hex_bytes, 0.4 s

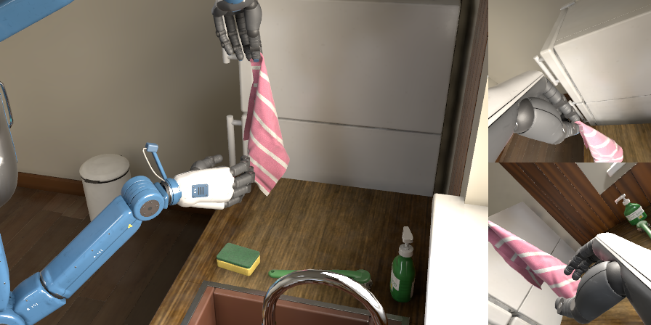R -69 798 1330, 33 18 93, 94 0 -33, 50, tips 21 31 177, 30 102 178, 6 102 178, -18 103 173, -39 105 155. L 5 533 1415, 17 99 3, 12 1 -99, 0, tips 20 -57 178, 30 -75 179, 6 -70 179, -17 -70 173, -40 -73 155. Camera 1001, -2 52 86, 100 4 0

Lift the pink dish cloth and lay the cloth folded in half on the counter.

800800800800800800A1C800800800800800800800800800800800800800800800800800800800800800FF7800800800800800800800800800800800800800800800
